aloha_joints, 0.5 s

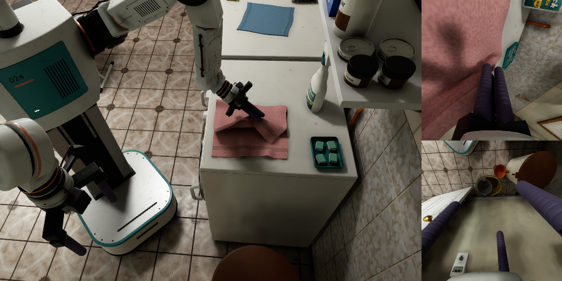R joints 138 26 56 91 101 99 -161, 591 -96 1212, 0 0 -100, 0 100 0, 116. L joints 131 24 -31 132 -35 73 -72, 477 552 911, 72 39 -58, 22 66 72, 9. Torso joints 785. Camera 951 -16 1789, -48 33 -81, 64 77 -5
[2.282, 0.411, -0.545, 2.310, -0.609, 1.272, -1.255, 0.07, 2.401, 0.452, 0.977, 1.596, 1.765, 1.736, -2.807, 1.00, 0.785]

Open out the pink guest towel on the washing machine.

[2.379, 0.646, -0.724, 2.278, -1.047, 1.459, -1.094, 0.00, 2.401, 0.452, 0.977, 1.595, 1.765, 1.736, -2.808, 1.00, 0.785]
